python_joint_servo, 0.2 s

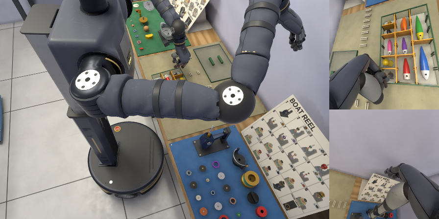R joints 101 16 -73 85 -116 97 -115, 592 -9 1283, 0 0 -100, 100 0 0, 96, tips 15 -12 123, 21 106 124, 4 106 125, -13 107 122, -28 104 102. L joints 28 75 -70 119 57 -46 11, 316 290 844, -32 14 -94, -72 61 34, 0, tips 21 -44 80, 18 -47 124, 6 -43 75, -10 -40 67, -22 -39 60. Torso joints 796. Base. Camera 229 -564 1764, 2 53 -85, 100 0 3
right.servo_j([1.765, 0.271, -1.271, 1.491, -2.020, 1.691, -2.016])
right.gripper.move(0.096)
right.move_thumb(0.015, -0.012, 0.123)
right.move_index(0.021, 0.106, 0.124)
right.move_middle(0.004, 0.106, 0.125)
right.move_ring(-0.013, 0.107, 0.122)
right.move_little(-0.028, 0.104, 0.102)
left.servo_j([0.486, 1.301, -1.213, 2.083, 1.000, -0.806, 0.200])
left.gripper.move(0.000)
left.move_thumb(0.021, -0.044, 0.080)
left.move_index(0.018, -0.047, 0.124)
left.move_middle(0.006, -0.043, 0.075)
left.move_ring(-0.010, -0.040, 0.067)
left.move_little(-0.022, -0.039, 0.060)
torso.move(0.796)
base.move(0.000, 0.000, 0.000)

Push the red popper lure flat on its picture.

right.servo_j([1.765, 0.271, -1.271, 1.492, -2.020, 1.692, -2.015])
left.servo_j([0.480, 1.305, -1.213, 2.090, 0.987, -0.795, 0.208])
left.move_index(0.017, -0.048, 0.125)
left.move_middle(0.006, -0.043, 0.074)
